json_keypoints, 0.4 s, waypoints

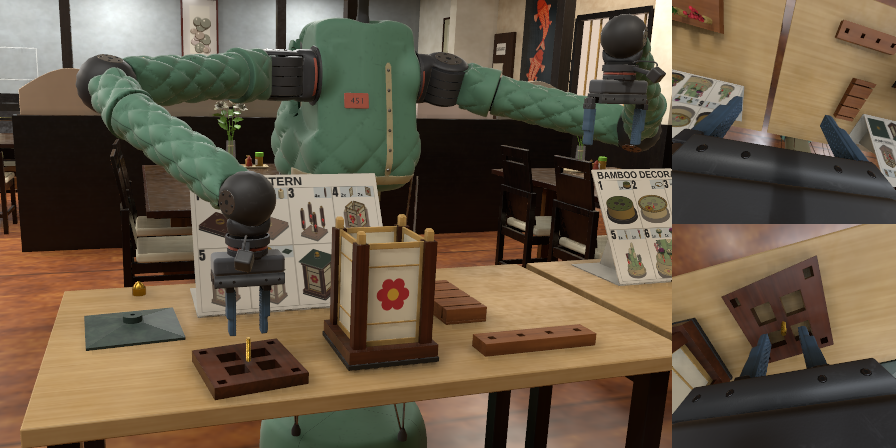R 847 -456 81, 0 0 -100, 0 -100 0, 40. L 687 345 367, 0 0 -100, 0 -100 0, 110. Base. Camera 1858 -632 473, -93 30 -21, 30 95 3
{"right": {"points": [846.6, -455.9, 201.1, 846.7, -426.0, 81.1, 846.5, -485.7, 81.1]}, "left": {"points": [687.4, 344.6, 486.7, 687.1, 279.5, 366.7, 687.2, 409.5, 366.7]}, "base": [0.0, 0.0, 0.000]}

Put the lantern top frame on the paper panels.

{"right": {"points": [844.2, -454.8, 157.4, 844.0, -424.8, 37.4, 844.4, -484.6, 37.4]}, "left": {"points": [687.5, 344.5, 486.6, 687.3, 279.4, 366.7, 687.4, 409.4, 366.5]}}
